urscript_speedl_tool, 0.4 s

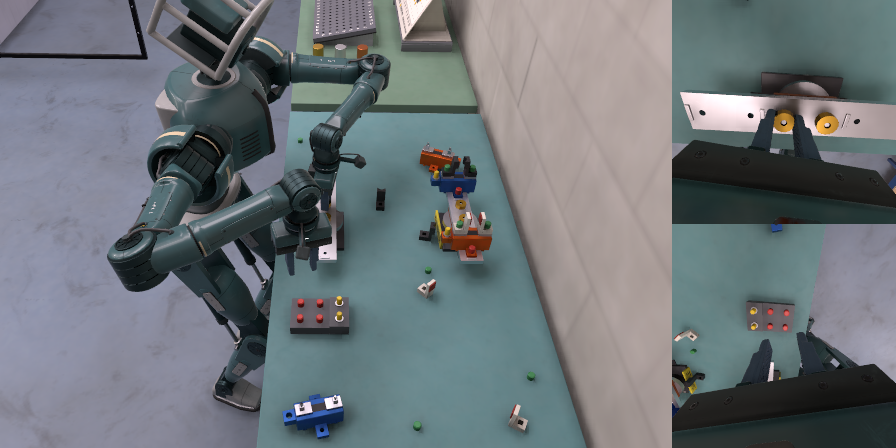R -55 887 769, -1 100 1, -95 -1 -31, 36. L -10 1024 1114, 0 100 1, -16 1 -99, 25. Base. Camera 1110, 1 70 71, 100 -2 0

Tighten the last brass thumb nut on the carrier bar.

speedl(in_tool([0.000, 0.000, 0.000, 0.00, 0.00, 0.00]), a=5) # right
rq_move(172) # right
speedl(in_tool([0.000, 0.000, 0.000, 0.00, 0.01, 0.12]), a=5) # left
rq_move(254) # left
set_base([0.000, 0.000, 0.000])
